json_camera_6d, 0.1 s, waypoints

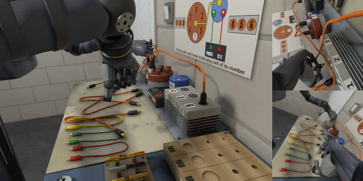R -59 17 445, -11 91 39, 13 -38 92, 12, tips 17 28 107, 17 66 108, 6 43 74, -10 40 66, -22 39 60. L 85 -177 954, 74 18 65, -61 -26 75, 4, tips 19 -33 108, 18 -57 109, 7 -45 62, -10 -44 56, -22 -42 51. Base. Camera 321, -6 -93 -37
{"right": {"position": [-0.059, 0.017, 0.445], "rotation": [-0.986, -0.150, 0.078, 0.130, -0.376, 0.917], "gripper": 0.012, "thumb": [0.017, 0.028, 0.107], "index": [0.017, 0.066, 0.108], "middle": [0.006, 0.043, 0.074], "ring": [-0.010, 0.040, 0.066], "little": [-0.022, 0.039, 0.060]}, "left": {"position": [0.085, -0.177, 0.954], "rotation": [-0.302, 0.949, 0.086, -0.606, -0.261, 0.752], "gripper": 0.004, "thumb": [0.019, -0.033, 0.108], "index": [0.018, -0.057, 0.109], "middle": [0.007, -0.045, 0.062], "ring": [-0.010, -0.044, 0.056], "little": [-0.022, -0.042, 0.051]}, "base": [0.000, 0.000, 0.000]}

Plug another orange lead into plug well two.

{"right": {"position": [-0.059, 0.016, 0.444], "rotation": [-0.985, -0.151, 0.078, 0.130, -0.376, 0.917], "gripper": 0.013, "thumb": [0.016, 0.027, 0.107], "index": [0.017, 0.066, 0.108], "middle": [0.006, 0.043, 0.074], "ring": [-0.010, 0.040, 0.066], "little": [-0.022, 0.039, 0.060]}, "left": {"position": [0.085, -0.177, 0.954], "rotation": [-0.302, 0.950, 0.086, -0.606, -0.261, 0.751], "gripper": 0.000, "thumb": [0.019, -0.047, 0.100], "index": [0.021, -0.043, 0.100], "middle": [0.007, -0.045, 0.062], "ring": [-0.010, -0.044, 0.055], "little": [-0.022, -0.042, 0.050]}, "base": [0.000, 0.000, -0.001]}
